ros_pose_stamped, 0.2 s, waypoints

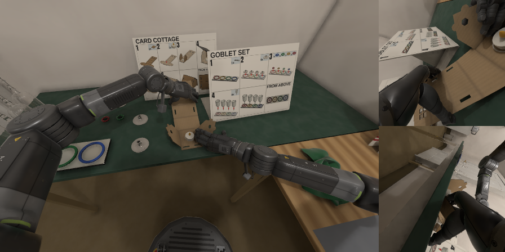R 506 -66 15, 92 21 -34, -22 98 1, 96, tips 15 -12 123, 20 106 124, 4 106 125, -12 107 121, -28 105 102. L 659 63 61, 45 6 -89, -21 98 -4, 96, tips 14 18 120, 22 -110 122, 4 -109 124, -13 -109 121, -28 -102 104. Base. Head 3 40. Camera 163 4 474, 64 4 -77, 5 -100 -1
right_pose: {position: {x: 0.5057, y: -0.0659, z: 0.0147}, orientation: {x: -0.088, y: 0.814, z: 0.066, w: 0.570}}
right_gripper: {position: 0.0960}
right_thumb: {thumb_x: 0.0149, thumb_y: -0.0123, thumb_z: 0.1228}
right_index: {index_x: 0.0195, index_y: 0.1059, index_z: 0.1241}
right_middle: {middle_x: 0.0042, middle_y: 0.1061, middle_z: 0.1250}
right_ring: {ring_x: -0.0122, ring_y: 0.1070, ring_z: 0.1215}
right_little: {little_x: -0.0284, little_y: 0.1046, little_z: 0.1021}
left_pose: {position: {x: 0.6591, y: 0.0625, z: 0.0613}, orientation: {x: -0.109, y: 0.967, z: 0.007, w: 0.231}}
left_gripper: {position: 0.0960}
left_thumb: {thumb_x: 0.0142, thumb_y: 0.0177, thumb_z: 0.1195}
left_index: {index_x: 0.0215, index_y: -0.1101, index_z: 0.1222}
left_middle: {middle_x: 0.0044, middle_y: -0.1089, middle_z: 0.1239}
left_ring: {ring_x: -0.0127, ring_y: -0.1088, ring_z: 0.1205}
left_little: {little_x: -0.0277, little_y: -0.1016, little_z: 0.1037}
base: {forward: 0.0000, left: 0.0000, turn_left: 0.000}
head: {pan: 0.053, tilt: 0.699}

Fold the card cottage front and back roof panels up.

right_pose: {position: {x: 0.5054, y: -0.0654, z: 0.0124}, orientation: {x: -0.090, y: 0.815, z: 0.063, w: 0.569}}
right_thumb: {thumb_x: 0.0149, thumb_y: -0.0120, thumb_z: 0.1231}
right_index: {index_x: 0.0232, index_y: 0.1077, index_z: 0.1237}
right_middle: {middle_x: 0.0041, middle_y: 0.1063, middle_z: 0.1250}
right_ring: {ring_x: -0.0120, ring_y: 0.1069, ring_z: 0.1211}
right_little: {little_x: -0.0283, little_y: 0.1048, little_z: 0.1021}
left_pose: {position: {x: 0.6499, y: 0.0610, z: 0.0778}, orientation: {x: -0.107, y: 0.950, z: 0.014, w: 0.292}}
left_thumb: {thumb_x: 0.0120, thumb_y: 0.0127, thumb_z: 0.1207}
left_index: {index_x: 0.0217, index_y: -0.1047, index_z: 0.1242}
left_middle: {middle_x: 0.0043, middle_y: -0.1064, middle_z: 0.1246}
left_ring: {ring_x: -0.0123, ring_y: -0.1057, ring_z: 0.1217}
left_little: {little_x: -0.0277, little_y: -0.1020, little_z: 0.1037}
base: {forward: -0.0001, left: 0.0002, turn_left: 0.000}
